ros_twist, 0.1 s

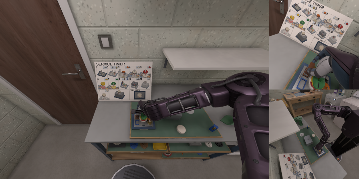R 421 70 99, -7 30 -95, 98 22 0, 9, tips 13 23 104, 13 53 105, 6 38 53, -8 35 47, -18 35 43. Base. Camera 131 18 574, 70 17 -70, 23 -97 0

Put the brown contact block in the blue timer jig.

twist: {linear: {x: 0.001, y: -0.002, z: -0.006}, angular: {x: 0.00, y: 0.00, z: 0.00}}
gripper: {position: 0.000}
thumb: {thumb_x: 0.000, thumb_y: 0.000, thumb_z: 0.000}
index: {index_x: 0.000, index_y: 0.000, index_z: 0.000}
middle: {middle_x: 0.000, middle_y: 0.000, middle_z: 0.000}
ring: {ring_x: 0.000, ring_y: 0.000, ring_z: 0.000}
little: {little_x: 0.000, little_y: 0.000, little_z: 0.000}
cmd_vel: {linear: {x: 0.000, y: 0.000}, angular: {z: 0.00}}
